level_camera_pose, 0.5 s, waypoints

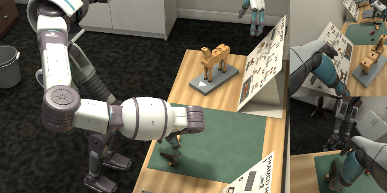R 1 1226 1075, -4 100 -6, -54 3 84, 65, tips 21 0 153, 21 116 155, 9 55 92. L 398 1042 1650, -23 97 -1, -29 -6 96, 119, tips 21 14 152, 30 -130 154, 6 -130 154. Camera 1290, -5 66 75, 100 7 0
R500807519496600494446503584065t500500500i500500500m500500500 L599760662477597499471494596119t500500500i500500500m500500500

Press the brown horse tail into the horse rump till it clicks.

R499811517491599493442500581065t500501500i500501500m500500499
